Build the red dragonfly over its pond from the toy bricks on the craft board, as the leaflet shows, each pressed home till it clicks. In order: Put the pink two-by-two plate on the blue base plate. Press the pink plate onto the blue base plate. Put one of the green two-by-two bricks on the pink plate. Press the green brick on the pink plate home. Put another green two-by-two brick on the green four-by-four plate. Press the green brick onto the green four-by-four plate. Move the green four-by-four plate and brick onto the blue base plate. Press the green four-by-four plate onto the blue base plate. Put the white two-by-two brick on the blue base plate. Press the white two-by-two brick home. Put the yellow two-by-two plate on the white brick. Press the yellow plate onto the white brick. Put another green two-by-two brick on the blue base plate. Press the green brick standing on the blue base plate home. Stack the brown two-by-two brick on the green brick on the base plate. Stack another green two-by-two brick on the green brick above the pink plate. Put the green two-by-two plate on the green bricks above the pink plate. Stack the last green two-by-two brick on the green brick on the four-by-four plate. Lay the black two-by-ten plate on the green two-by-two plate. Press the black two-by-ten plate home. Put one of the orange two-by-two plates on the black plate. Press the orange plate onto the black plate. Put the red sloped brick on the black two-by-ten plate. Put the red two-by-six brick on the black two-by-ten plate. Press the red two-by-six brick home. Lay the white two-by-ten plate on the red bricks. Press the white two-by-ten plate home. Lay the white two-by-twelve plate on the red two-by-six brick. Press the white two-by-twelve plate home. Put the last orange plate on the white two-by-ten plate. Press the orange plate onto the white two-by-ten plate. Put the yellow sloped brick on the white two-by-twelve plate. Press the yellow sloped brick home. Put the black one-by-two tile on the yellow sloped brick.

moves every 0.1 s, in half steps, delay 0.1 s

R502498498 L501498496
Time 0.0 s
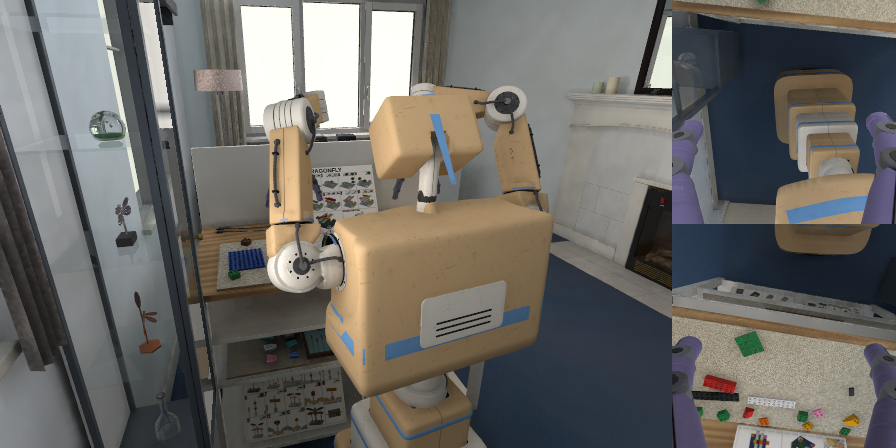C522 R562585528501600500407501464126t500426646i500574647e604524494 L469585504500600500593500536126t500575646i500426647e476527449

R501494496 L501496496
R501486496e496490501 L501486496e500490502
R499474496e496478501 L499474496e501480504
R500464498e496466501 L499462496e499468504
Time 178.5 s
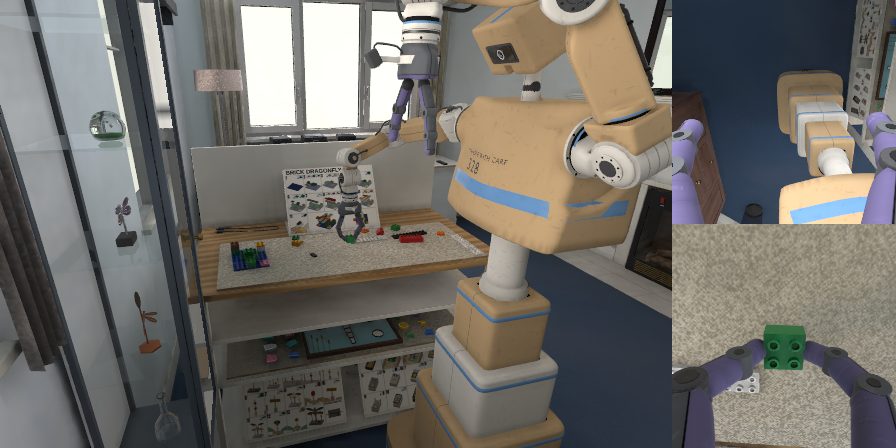C522 R512647590502600500404502471025t500479645i500520646e555553609 L533531413496600498476501597126t500575646i500426647e590475413

R430496441
R442496449
R457496460
R467496470
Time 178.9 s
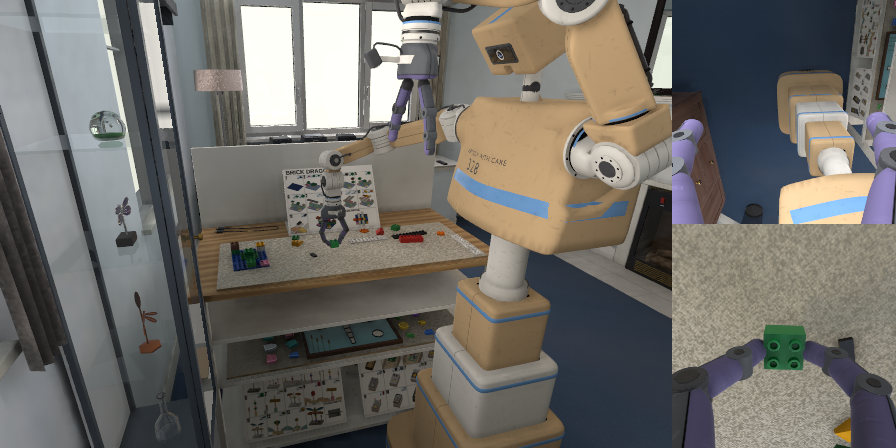C522 R497647579502600500404502471025t500479645i500520646e542557596 L533531413496600498476501597126t500575646i500426647e590475414

R484496483
R496496493
R502496498500500502500
hold
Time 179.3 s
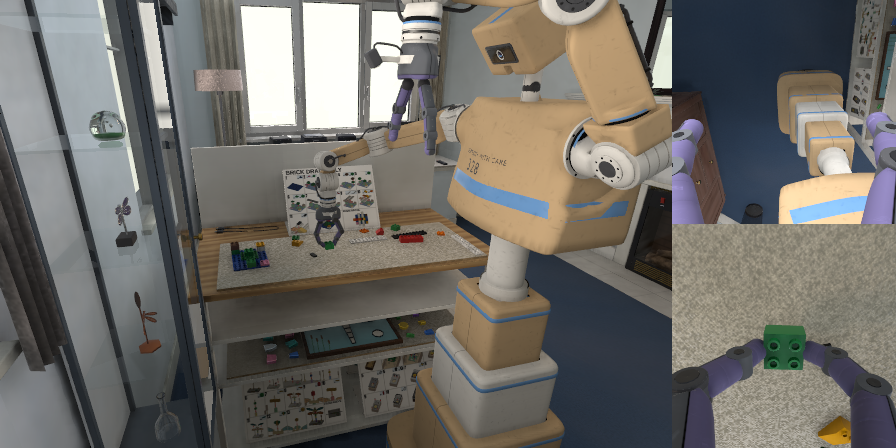C522 R494647576502600500404502471025t500479645i500520646e538558591 L533530413496600498476501597126t500575646i500426647e590475414

R504496499
B503500500
B508500500
B513500500
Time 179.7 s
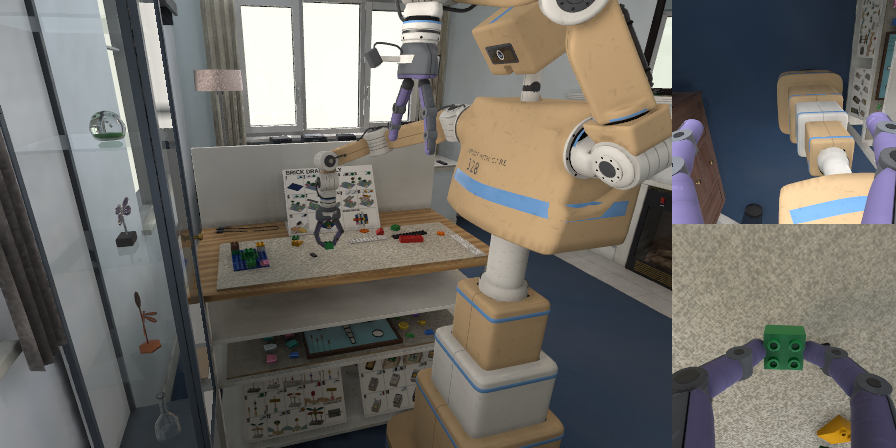C522 R493646576501600500404501471025t500479645i500520646e538558591 L532530413496600498476501597126t500575646i500426647e589475413

B519500500
B525500500
B530499500
B534499499
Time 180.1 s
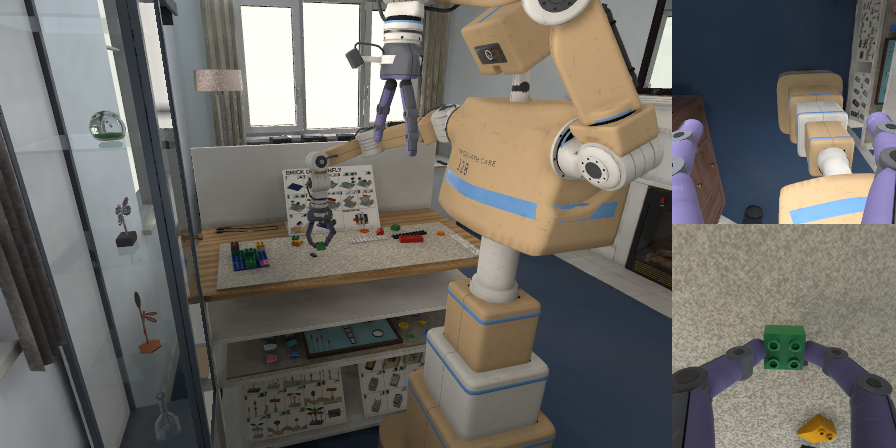C522 R484647573501600500404501471025t500479645i500520646e530558589 L524531411496600498476500597126t500575646i500426647e582475412

B538500499
B542500500
B544499500
B546499500
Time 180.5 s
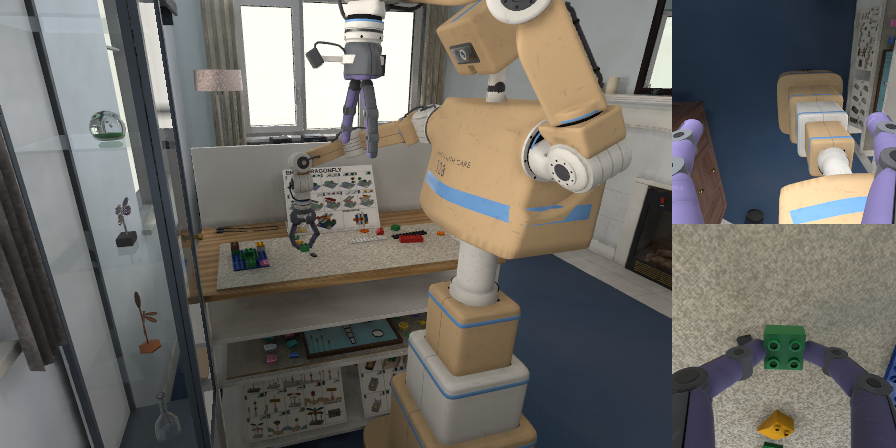C522 R469647570501600500404501471025t500479645i500520646e516558586 L508531407496600498476500597126t500575646i500426647e567475408

B546500500
B546500500
B545499500
B543499500
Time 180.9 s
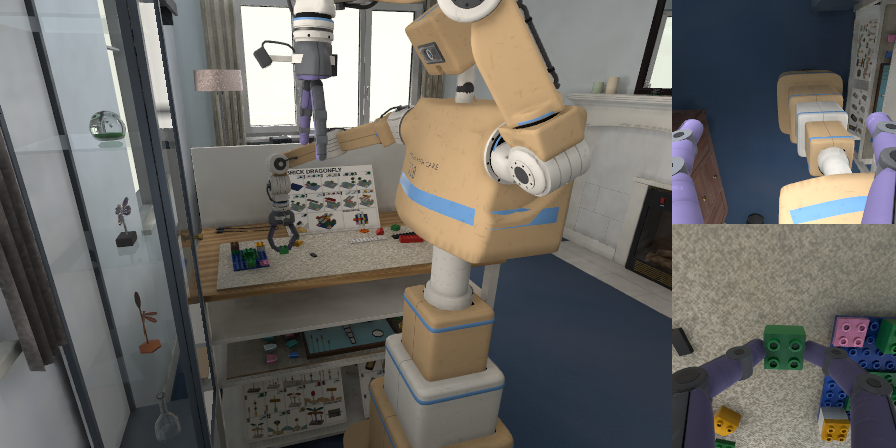C522 R450647566501600500404501471025t500479645i500520646e497558582 L489531403496600499476501597126t500575646i500426647e549475404

B541500499
B538500499
B534499500
B530499500
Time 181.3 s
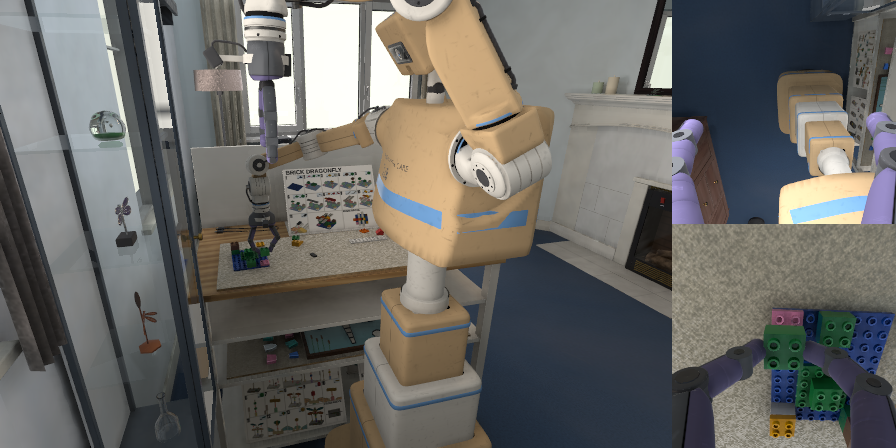C522 R434647562501600500404501471025t500479645i500520646e481558578 L473531400496600499476501597126t500575646i500426647e532475400

B525500500
B519500500
B514500500
B508500500
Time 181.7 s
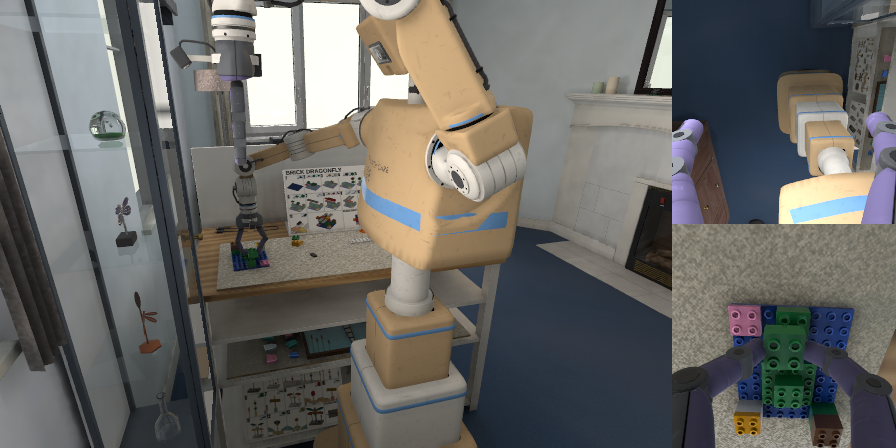C522 R425647560501600500404501471025t500479645i500520646e470558576 L463530397496600499476501597126t500575646i500426647e522475398

hold
hold
R507502492
R505508485498500502500
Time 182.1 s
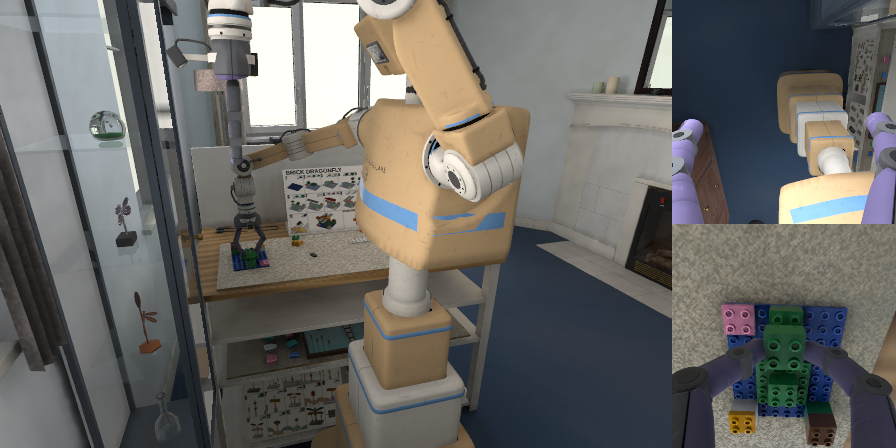C522 R424647560501600500404501471025t500479645i500520646e468558576 L463530397496600498476501597126t500575646i500426647e520475397

R505510487
R503506495
R504506499
R504504497
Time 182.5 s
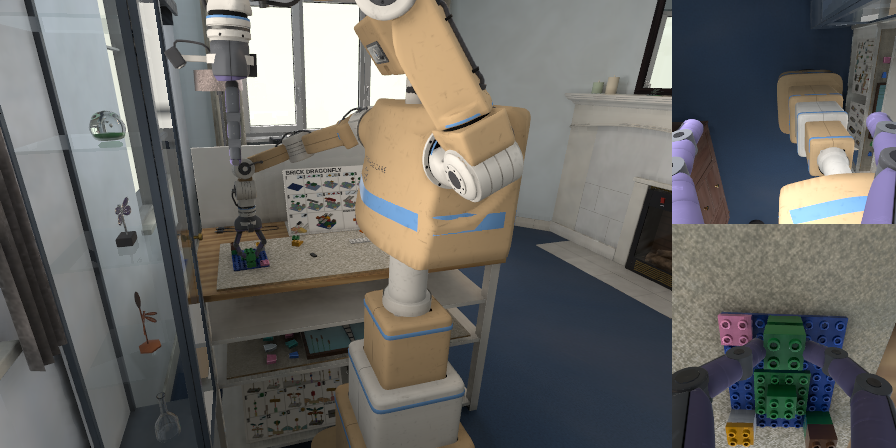C522 R424649558500600499404500471025t500479645i500520646e469559575 L462531397496600499476501597126t500575646i500426647e519475397

R504502497
hold
hold
R500498500
hold
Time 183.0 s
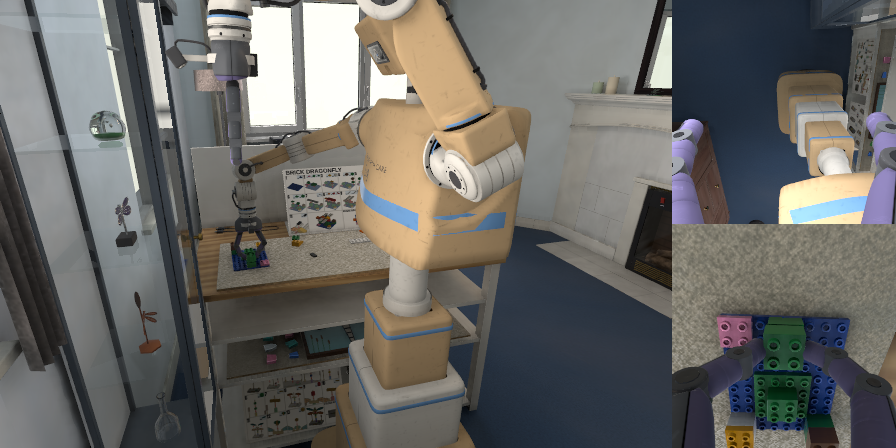C522 R424650558500600499404500471025t500479645i500520646e469559575 L462531397496600499476500597126t500575646i500426647e519475397

R500502500
R502504500
R502506498
R502510498
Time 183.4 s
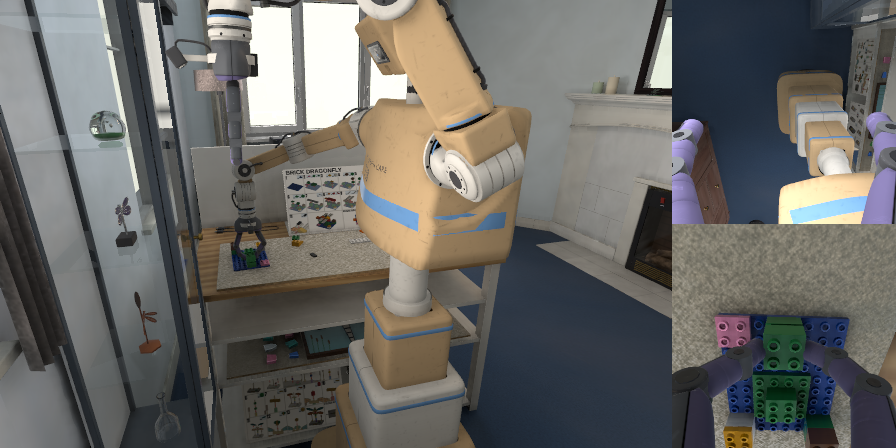C522 R424650558500600499404500471025t500479645i500520646e468560575 L463530397496600499476500597126t500575646i500426647e519475397

R502512500
R502512500
hold
hold
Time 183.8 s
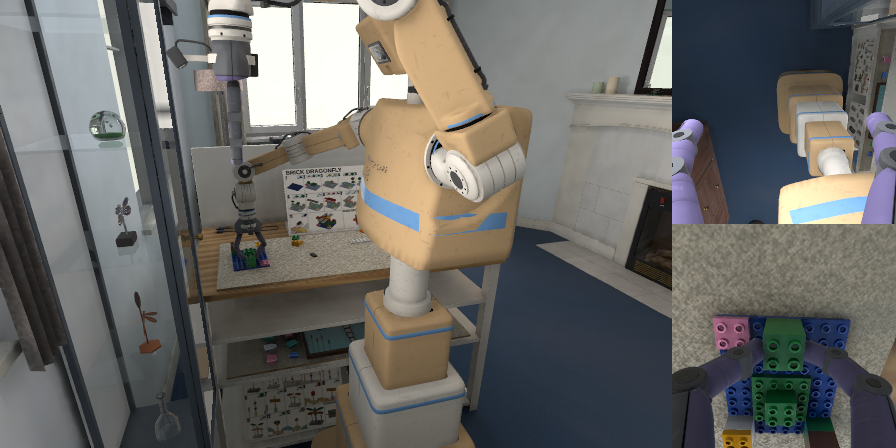C522 R424651558500600499404500471025t500479645i500520646e468560574 L463531397496600499476500597126t500575646i500426647e519475398

hold
R502502500
R502496500t500519493i500473488
Rt500507498i500490497
Rt500499500i500501500
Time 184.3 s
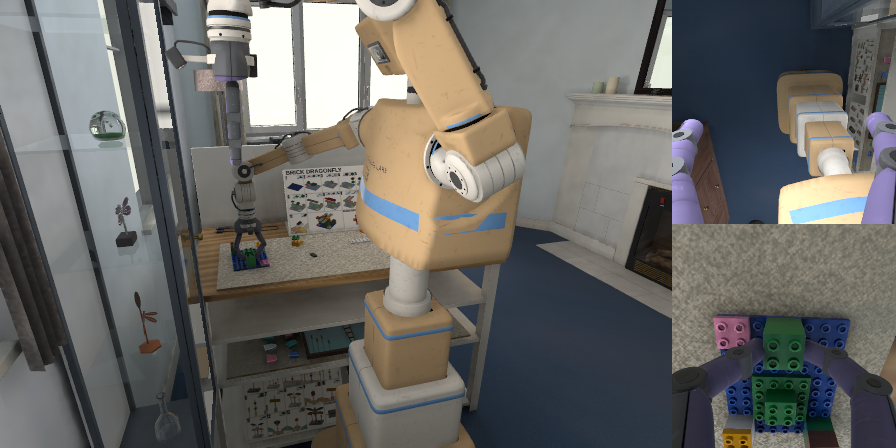C522 R424651558500600499404500471025t500479645i500520646e468560574 L462531397496600499476501597126t500575646i500426647e519475398

Rt500497500i500503500
Rt500495500i500504500
Rt500493500i500507500
Rt500495500
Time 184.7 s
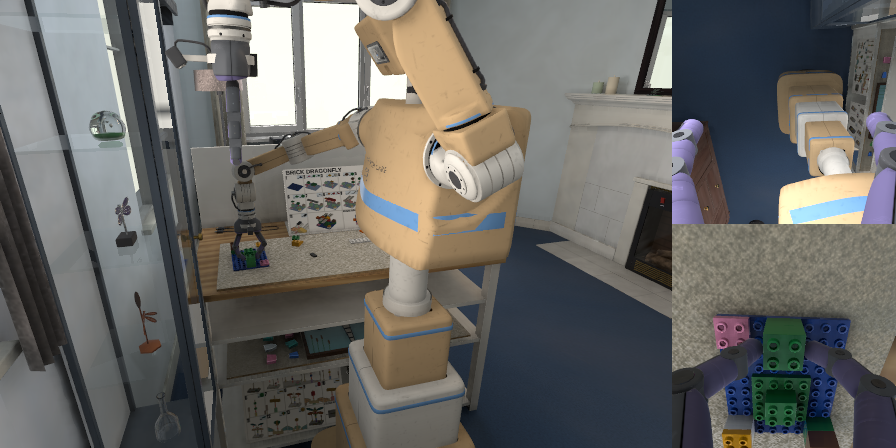C522 R424651558500600499404500471034t500474646i500524646e468560574 L462531397496600498476501597126t500575646i500426647e519475397

Rt500498500i500504500
R504494497
R504486499
R502476500
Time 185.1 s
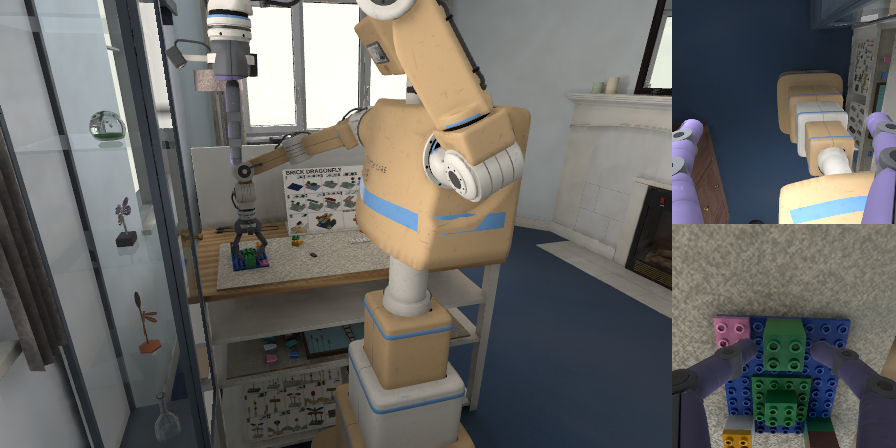C522 R424651558500600499404500471042t500470646i500529646e468560574 L462530397496600499476501597126t500575646i500426647e519475397

R502470500
R504468497
R504476497
hold
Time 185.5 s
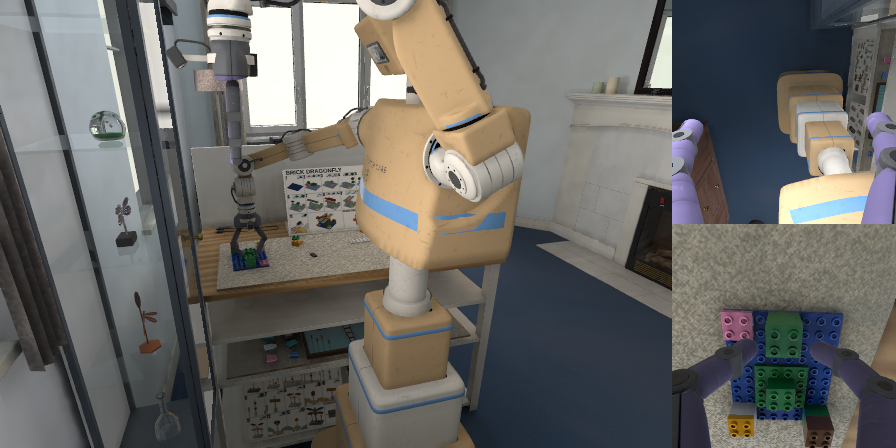C522 R424646558500600499404500471042t500471646i500529646e469558576 L462530397496600499476501597126t500575646i500426647e519475397

hold
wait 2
Rt500493502i500506502
Rt500481504i500521504
Rt500467503i500534502
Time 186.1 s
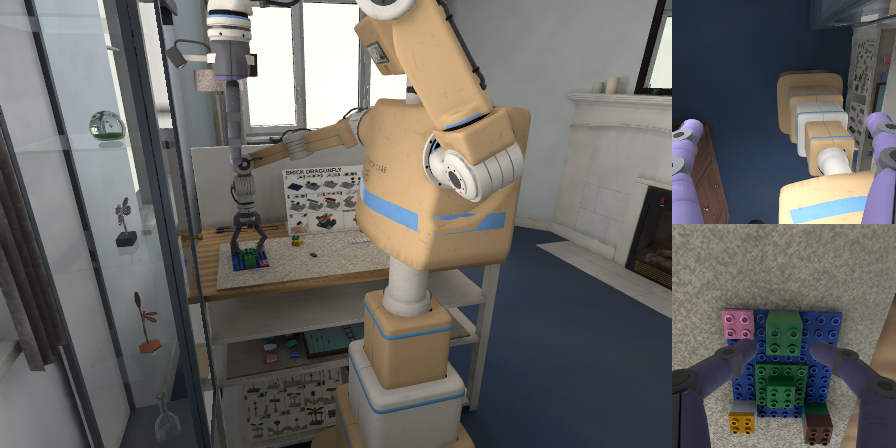C522 R424645558500600499404500471044t500469646i500530647e469557576 L462531397496600498476501597126t500575646i500426647e519475397

Rt500466499i500533499
Rt500475496i500526496
Rt500487497
Rt500494498
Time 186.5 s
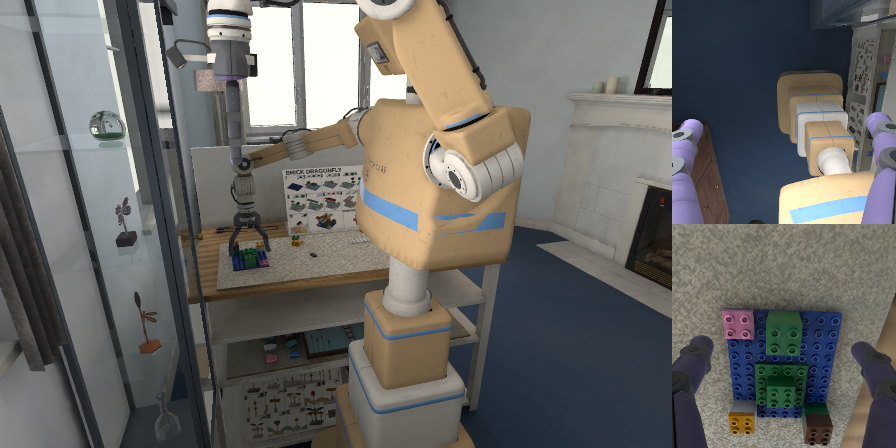C522 R424645558500600499404500471120t500431648i500567649e469557576 L462531397496600499476501597126t500575646i500426647e519475397

hold
hold
R514498519500504500500t500506500i500494500
R528498545500506500500t500513500i500488500
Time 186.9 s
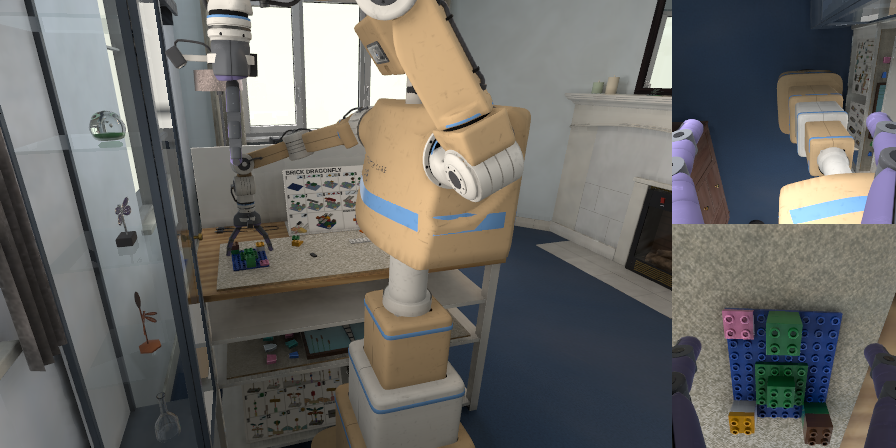C522 R424645558500600499404500471126t500425646i500574647e469557576 L462531397496600499476501597126t500575646i500426647e519475397

R541500567500508500500t500512500i500489500
R547502580500510500500t500510500i500489500
R551502587500512500500t500507500i500489500
R554502593500512500500t500505500i500489500
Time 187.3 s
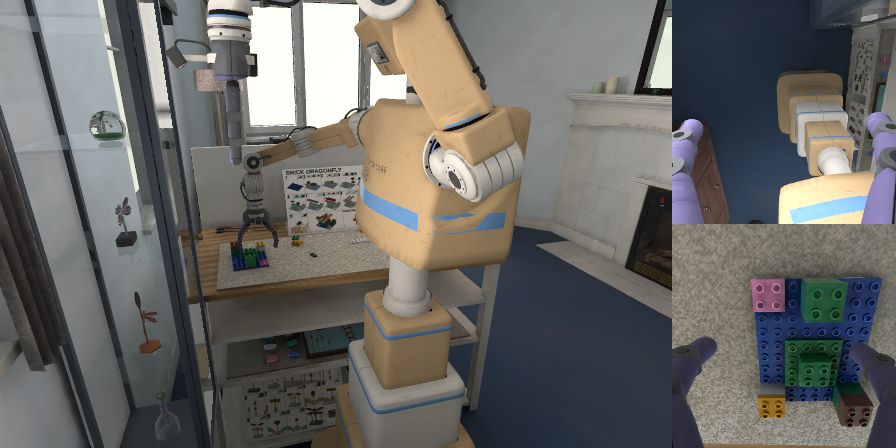C522 R431646571500600499403500477105t500439646i500561647e476556585 L462530397496600499476500597126t500575646i500426647e519475397

R555502597500512498500t500505500i500489500
R555502599500512498500t500506500i500489498
R554502601500512500500t500507500i500489493
R553502599502512500500t500508500i500488488
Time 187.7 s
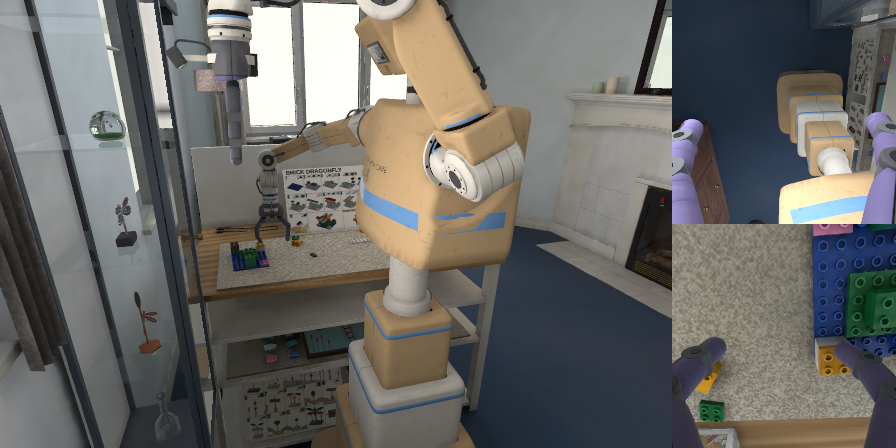C522 R441647591501600499401501485084t500446646i500547647e486552593 L462531397496600499476500597126t500575646i500426647e519475397

R553502597502512500500t500508498i500488486
R550504594500512500500t500508494i500496493
R546504582500512500500t500508492i500497495
R542504573502510500500t500510489i500498498
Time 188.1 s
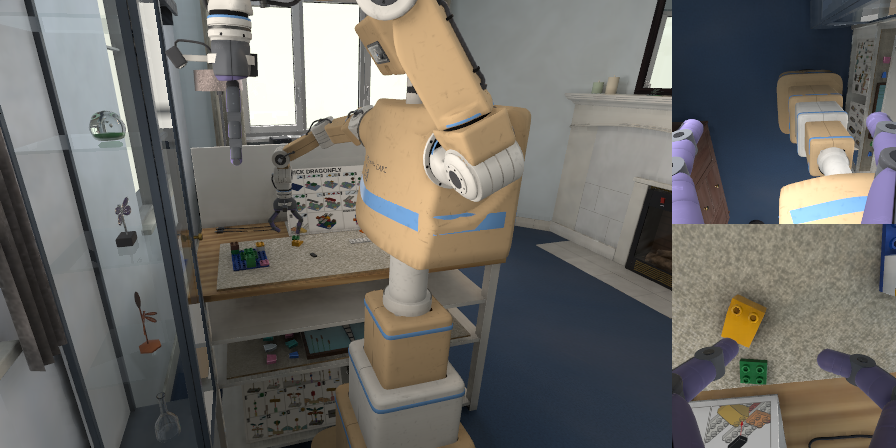C522 R451649611502600499400502494058t500457644i500532633e493550597 L462531397496600499476500597126t500575646i500426647e519475397

R531510551502506502500t500511492i500498499
R520516528t500509499i500491496
R511512512t500498500i500499499
R507504503t500498496i500501500
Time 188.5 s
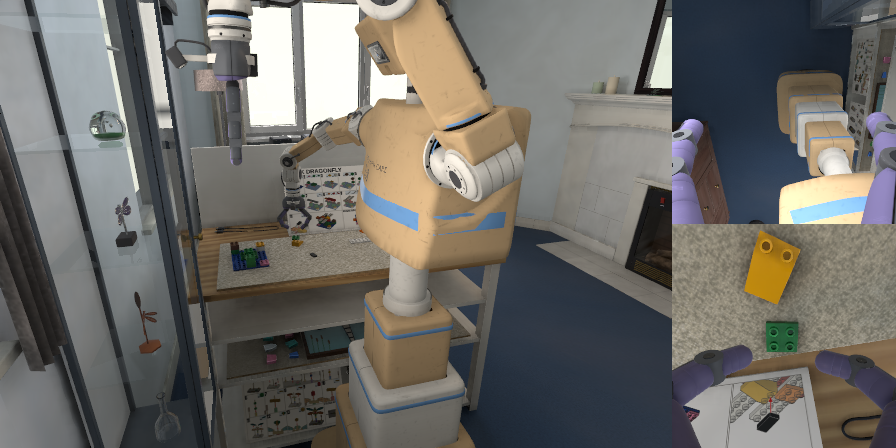C522 R458651623501600499400501499043t500470634i500529631e494552598 L462531397496600499476500597126t500575646i500426647e519475397

Rt500499495
R504496497t500502499i500497499
R504498497t500499501i500501501
R502512498t500501500i500498500
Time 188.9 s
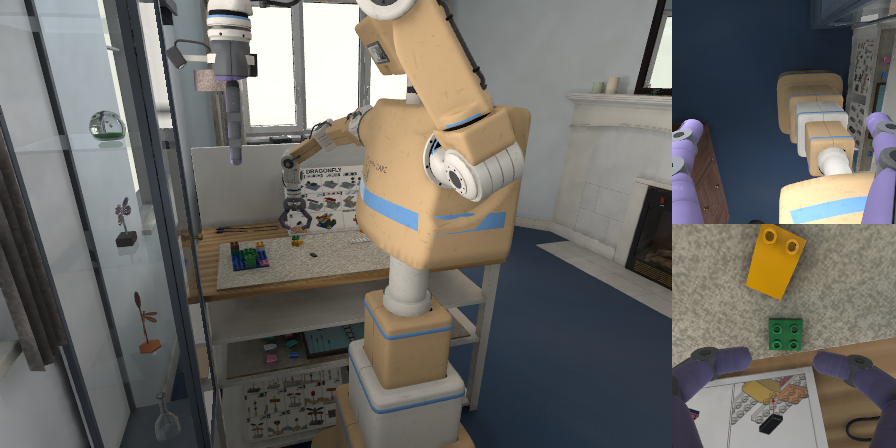C522 R458652624501600500400501499043t500469632i500528630e494552597 L462531397496600499476500597126t500575646i500426647e519475397

R502526498500498500500t500501498i500502501
R502534498502496500500
R502536498i500502500
R504530497
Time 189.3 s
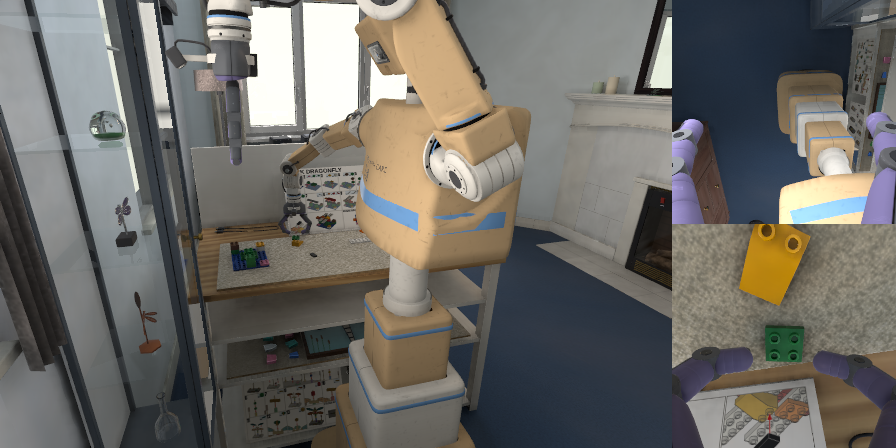C522 R458659624502600500400502497043t500469630i500529631e491557595 L462531397496600499476501597126t500575646i500426647e519475397

R504520497
R504508497
R504500497
hold
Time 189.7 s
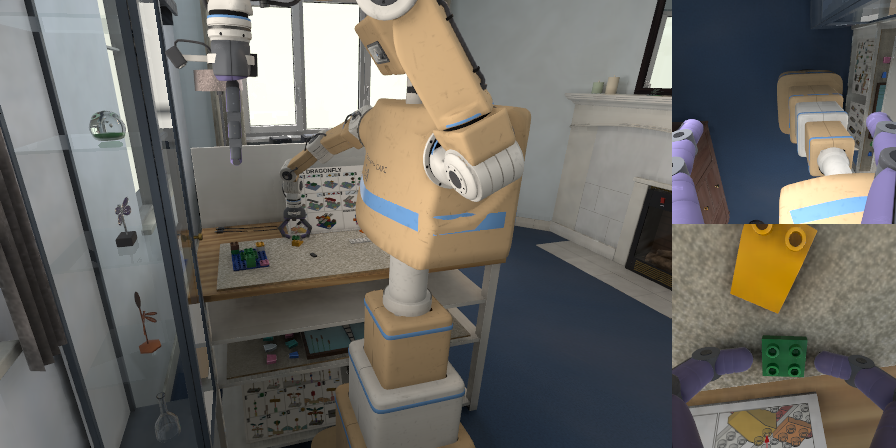C522 R458663624501600500400501497044t500469630i500530630e488562592 L462531397496600499476500597126t500575646i500426647e519475397

Rt500507500i500495501
Rt500513500i500489501
Ri500488501
Rt500508500i500489500
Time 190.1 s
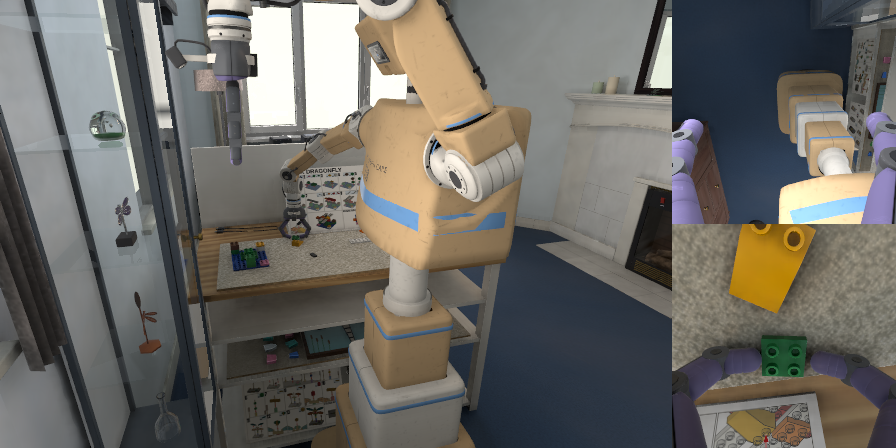C522 R457663624501600500400501497030t500478630i500525630e488562592 L462531397496600499476500597126t500575646i500426647e519475397

Rt500496499i500499499
Rt500498498i500496497
Rt500500497i500494496
Ri500495498
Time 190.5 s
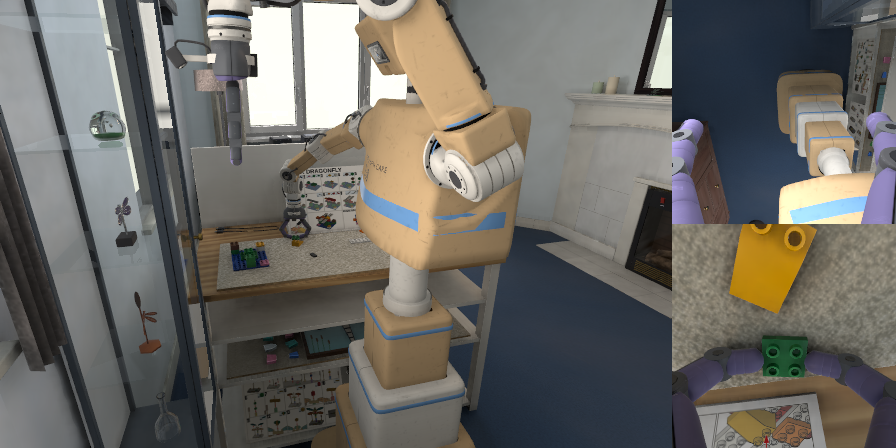C522 R458663624501600500400501497028t500477629i500522629e488562591 L462531397496600498476501597126t500575646i500426647e519475397

R504494497t500505499i500494499
R504490497
R504476497i500494499
R503464495t500505499i500493498
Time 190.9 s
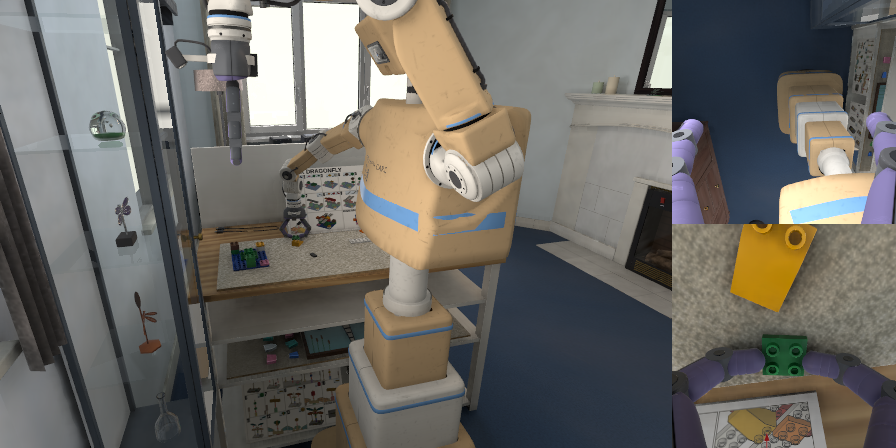C522 R458662624502600501400502497026t500478629i500521630e488562592 L462531397496600499476501597126t500575646i500426647e519475397

R497448484500498500500
R489440468498496500500t500505498i500492497
R476448442498494500500
R464462418500492500500
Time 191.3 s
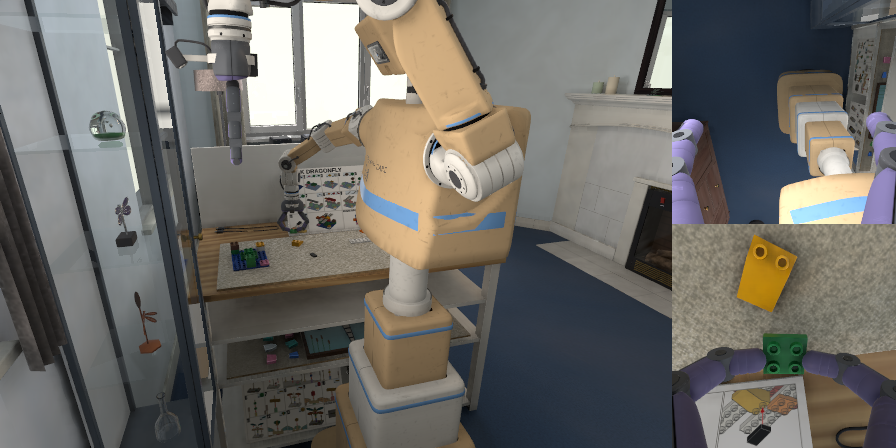C522 R456652620501600501400501495025t500479630i500521630e493553597 L462531397496600498476501597126t500575646i500426647e519475397

R455476401500488500500
R452486398500488500500e466504483
R452490396498488498500
R450490396498488498500
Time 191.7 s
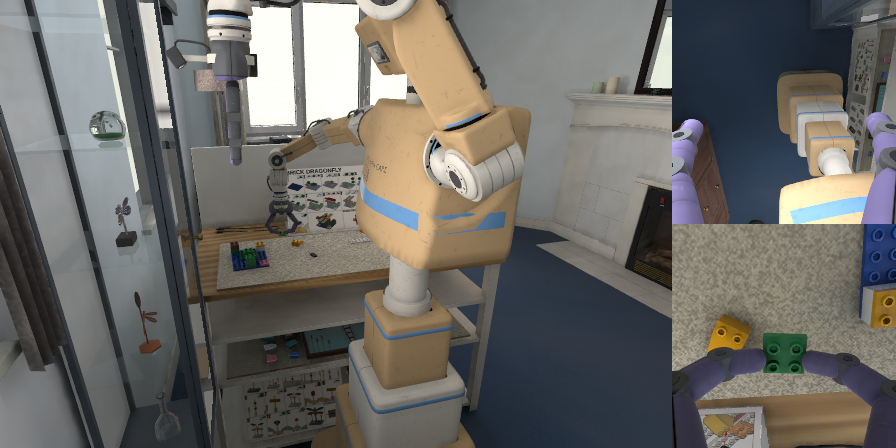C522 R446648600501600501401501487025t500479630i500521630e491551596 L462531397496600499476501597126t500575646i500426647e519475397

R452490396498488500500
R451488394500488500500
R452488396500488500500
R453490400500488500500
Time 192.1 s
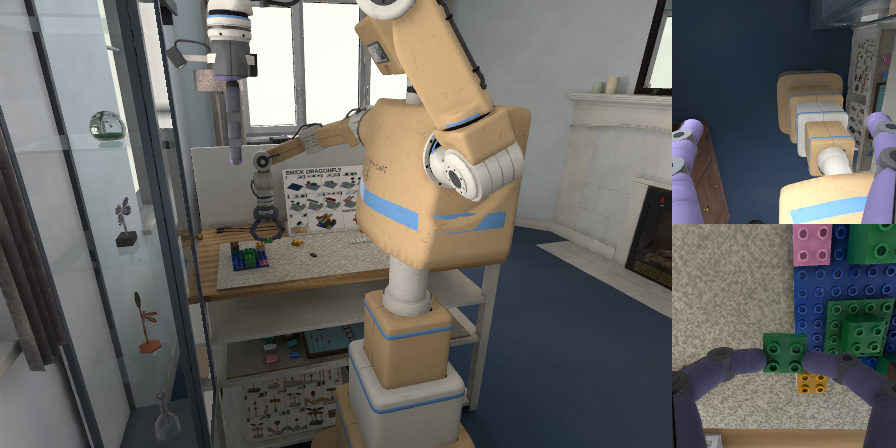C522 R435647579502600500402502479025t500479630i500521630e481554589 L462531397496600498476501597126t500575646i500426647e519475397

R459492412500490500500
R463492422500492500500
R474500442500494500500
R486508460
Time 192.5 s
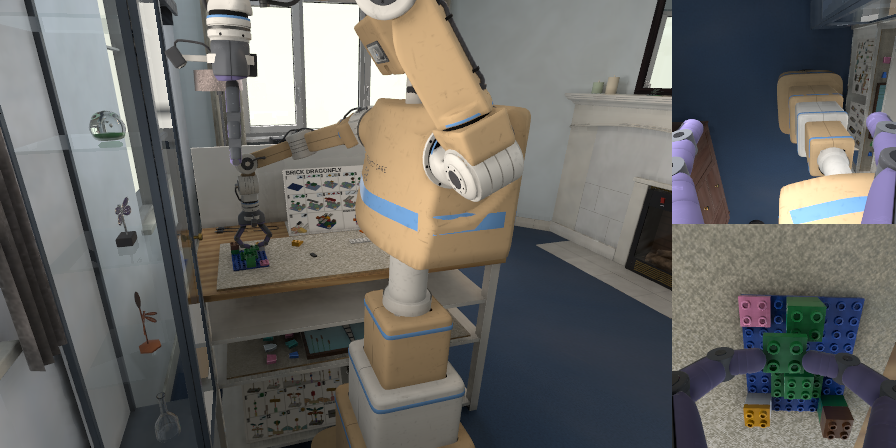C522 R426646561502600500404502472025t500479630i500521630e471557579 L462531397496600498476501597126t500575646i500426647e519475397

R496506478500498502500
hold
hold
hold
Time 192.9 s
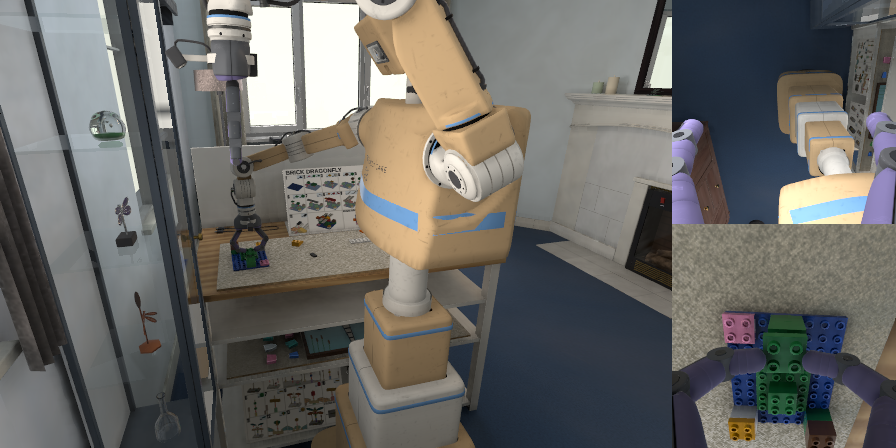C522 R424647558501600500404501471025t500479630i500521630e468559575 L462530397496600498476501597126t500575646i500426647e519475397

R500498500500500502500
R498500502501500504500
R500502502
R502504500
R502506498
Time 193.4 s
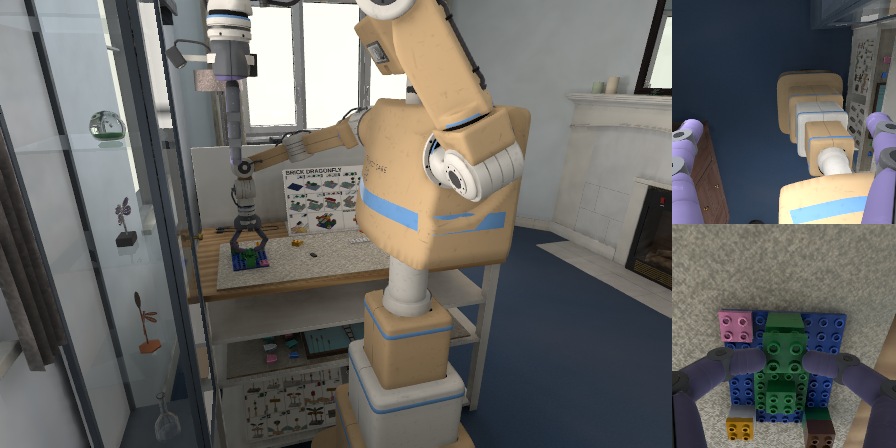C522 R424648558500600501404500471025t500479630i500521630e469559575 L462531397496600499476501597126t500575646i500426647e519475397

R504506497
hold
R504498499
hold
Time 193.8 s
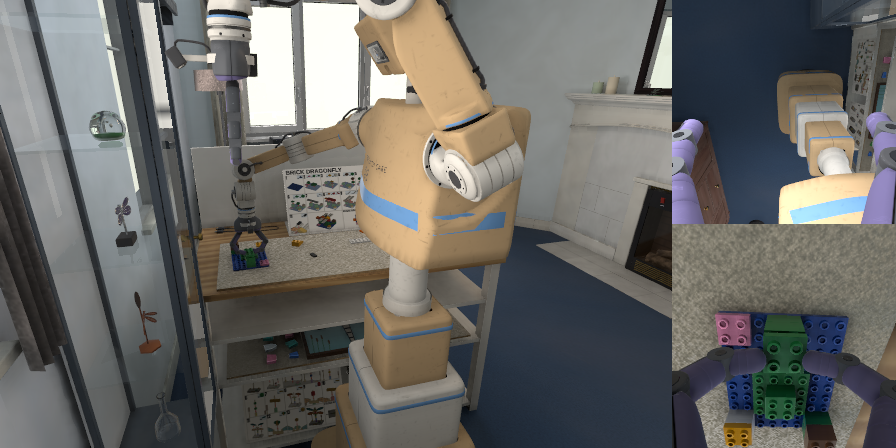C522 R424650558500600501404500471025t500479630i500521630e469560575 L462531397496600499476501597126t500575646i500426647e519475397

hold
R504500499t500506498i500491496
R504504499
R502508500
R502510500t500505498
